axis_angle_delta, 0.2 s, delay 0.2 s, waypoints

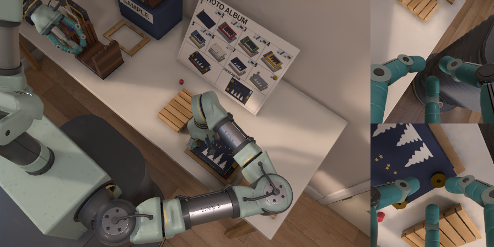R 410 -178 882, -1 0 -100, -45 89 0, 35, tips 0 -26 146, 22 13 146, -22 12 146. L 329 278 1080, 17 -73 -67, -38 -67 63, 19, tips 0 18 147, 15 -9 147, -15 -9 147. Base. Camera 84 -362 1802, 33 26 -91, 65 -76 2

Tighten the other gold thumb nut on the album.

right position: 2.8 -0.2 0.5; rotation: 0.00 -0.02 1.00 18.8; gripper: 3.5; thumb: 0.0 0.0 0.0; index: 0.0 0.0 0.0; middle: 0.0 0.0 0.0
left position: 0.0 0.0 0.0; rotation: 0.03 0.87 0.49 0.5; gripper: 2.0; thumb: 0.0 0.0 0.0; index: 0.0 0.0 0.0; middle: 0.0 0.0 0.0
base: 0.0 0.1 0.0
